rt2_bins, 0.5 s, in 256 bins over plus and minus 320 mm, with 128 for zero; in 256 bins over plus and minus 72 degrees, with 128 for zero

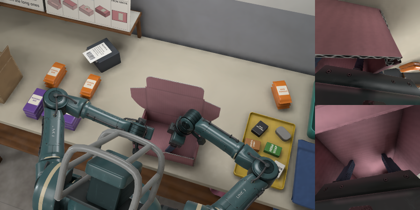R 439 -32 17, -1 35 -94, -100 -3 0, 80. L 454 103 26, 54 16 -83, -3 98 18, 19. Base. Camera -224 -235 1305, 52 20 -83, 32 -95 -3

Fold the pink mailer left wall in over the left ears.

0 128 128 128 128 128 128 70 128 128 128 128 128 128 178 128 128 128
